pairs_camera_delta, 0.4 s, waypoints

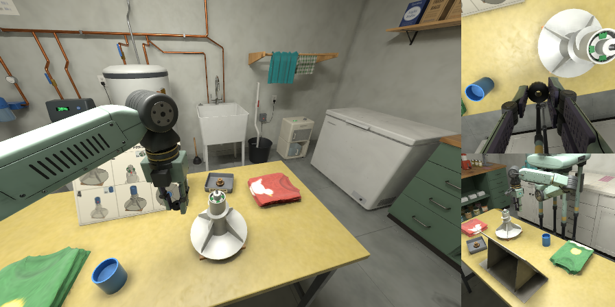R -144 132 409, 0 86 51, 100 -1 3, 28. Base. Camera 1365, 0 -86 -52

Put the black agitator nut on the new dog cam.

position x=+42 y=-36 z=+12 rotation rx=+0.1 ry=-22.2 rz=-13.2 grip=-4 | base forward=+0 left=+0 turn_left=+0.0
